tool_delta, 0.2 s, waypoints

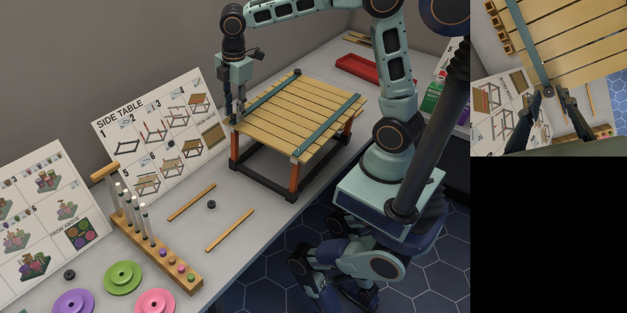R -3 645 916, 1 100 1, 70 0 -72, 38. Base. Camera 880, 0 67 74, 100 0 0

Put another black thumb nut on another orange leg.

R496496486500501499500 B499500500
